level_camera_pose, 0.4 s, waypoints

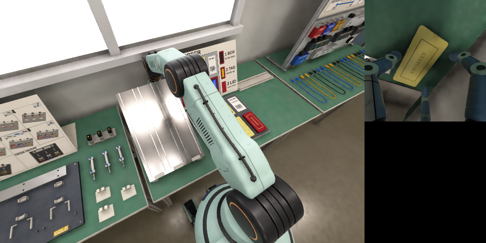R -154 667 635, -4 100 7, -42 -7 90, 99, tips 0 -58 147, 50 29 147, -50 29 147. Base. Head -28 56. Camera 1516, 0 83 56, 100 0 0
R462667409496600507458493590099t500500500i500500500m500500500 B500500500 E500500

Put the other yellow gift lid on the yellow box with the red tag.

R462669409497600506458494591099
